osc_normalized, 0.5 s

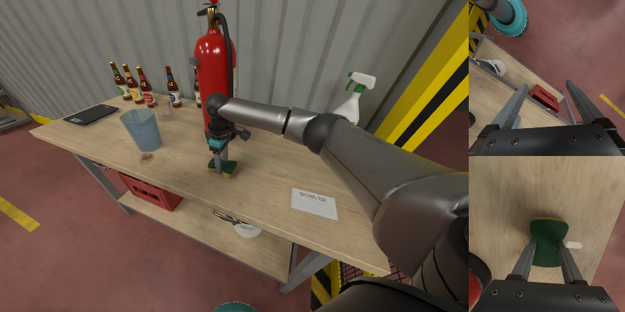R 475 -141 18, -1 0 -100, -71 71 1, 40. L 419 350 240, 0 0 -100, 0 100 0, 80. Camera 87 -31 425, 69 -28 -66, -38 -93 0

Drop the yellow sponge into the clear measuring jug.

[0.080, -0.088, -0.006, 0.000, 0.000, 0.000, 0.04, 0.000, 0.000, 0.000, 0.000, 0.000, 0.000, -1.00]
